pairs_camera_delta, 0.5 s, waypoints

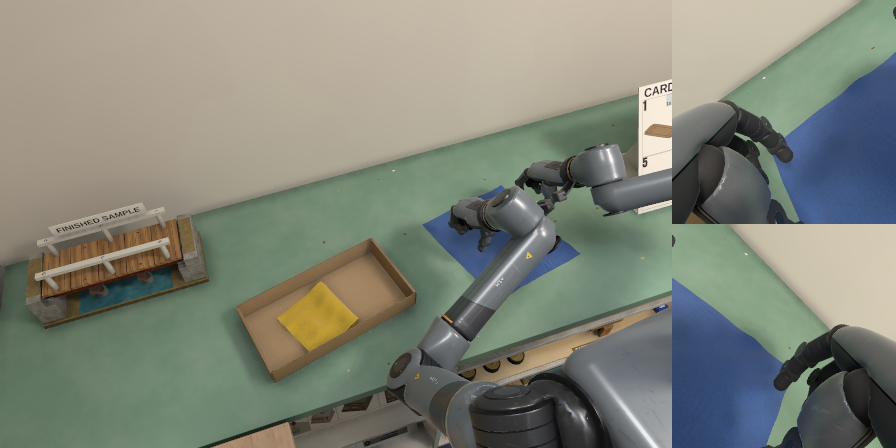R 452 -53 1225, 7 63 77, -49 -66 58, 32, tips 17 13 124, 27 80 125, 6 44 75, -13 40 67. L 298 22 1182, 7 63 77, 48 66 -58, 39, tips 16 -10 125, 27 -85 125, 6 -45 82, -13 -40 70. Camera 1027, -7 -63 -77

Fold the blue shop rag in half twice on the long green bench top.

R: position x=+0 y=+0 z=+0 thumb thumb_x=+0 thumb_y=+0 thumb_z=+0 index index_x=+0 index_y=+0 index_z=+0 middle middle_x=+0 middle_y=+0 middle_z=-1 ring ring_x=+0 ring_y=+0 ring_z=+0 | L: position x=+0 y=+0 z=+0 grip=+57 thumb thumb_x=+1 thumb_y=+47 thumb_z=-19 index index_x=+5 index_y=-45 index_z=-18 middle middle_x=+0 middle_y=-86 middle_z=+25 ring ring_x=-7 ring_y=-90 ring_z=+34
